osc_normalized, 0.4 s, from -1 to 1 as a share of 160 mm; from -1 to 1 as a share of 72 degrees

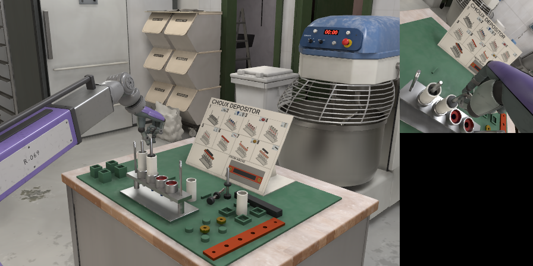R 716 270 1125, 0 0 -100, 100 -1 0, 0, tips 16 41 122, 16 61 122, 6 35 81, -8 28 66, -17 30 58. Base. Camera -36 -784 1550, 65 70 -30, 74 -68 0

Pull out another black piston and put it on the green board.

[0.009, -0.005, 0.357, 0.000, 0.000, 0.000, 1.00, 0.000, 0.000, 0.000, 0.000, 0.000, 0.000, 0.007, 0.001, -0.020, -0.006, -0.001, -0.011, -0.001, 0.006, -0.004, 0.000, 0.000, 0.000]
